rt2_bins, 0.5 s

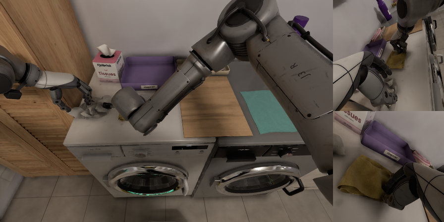R 573 97 16, 4 -1 -100, 96 -27 4, 5, tips 17 42 133, 25 62 135, 6 65 134, -11 60 131. L 521 315 138, 0 0 -100, -62 79 0, 49, tips 13 -19 134, 25 -83 136, 7 -83 135, -11 -84 131. Base. Head 0 49. Camera 133 3 551, 66 0 -75, 0 -100 0

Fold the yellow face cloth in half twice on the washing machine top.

0 128 128 133 128 128 128 232 128 127 128 128 128 128 128 128 129 128 128 128 128 128 128 128 128 128 135 128 128 128 128 128 128 128 128 128 128 128 128 128 128 128 128 128
